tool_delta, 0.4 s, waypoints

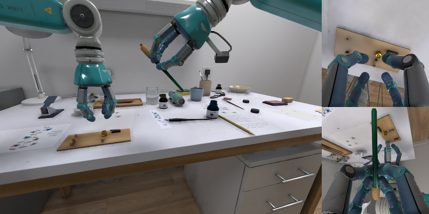R -3 -10 330, -71 68 20, -65 -52 -55, 13, tips 0 -12 122, 12 0 122, 0 14 122, -13 0 123. L -166 119 328, 0 100 0, 22 0 98, 34, tips 0 24 123, 24 0 123, 0 -24 123, -24 0 123. Base. Head 6 17. Camera 941, 0 29 96, 100 0 0

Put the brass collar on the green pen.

R500500500500500500488t500508496i487502494m497485491r516502491 L498504556500499506499t500499500i500500500m500500500r500500500 B500500500 E500500
